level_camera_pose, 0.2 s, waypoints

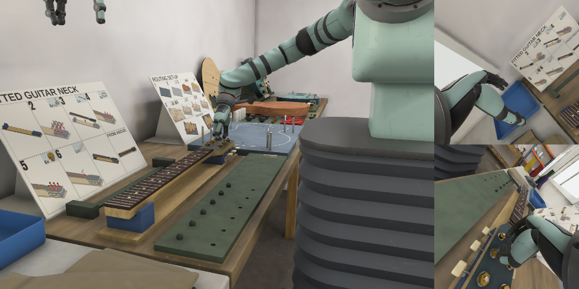R 15 265 1140, -1 100 0, -42 -1 -91, 9, tips 14 24 91, 14 55 92, 6 37 62. L -227 -61 632, 0 100 0, 94 0 -34, 70, tips 12 2 105, 18 -80 105, 3 -81 105. Base. Camera 329, 0 24 97, 100 0 0
R504566535499600500458499409009t500500500i500500500m500500500 L443485408500600500594500466070t500500500i500500500m500500500 B500500500

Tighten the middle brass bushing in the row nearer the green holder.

R504566536499600499472499404008t500501499
